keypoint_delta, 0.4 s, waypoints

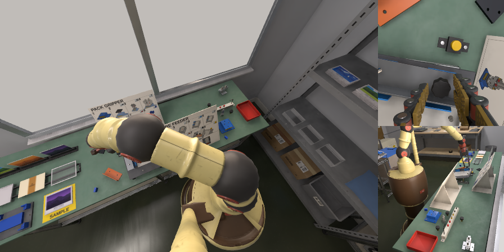R -426 818 281, -9 98 19, -60 -20 78, 38. Base. Camera 955, 0 88 47, 100 -1 0

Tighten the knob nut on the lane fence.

R500500500524494542478507456 B500500500
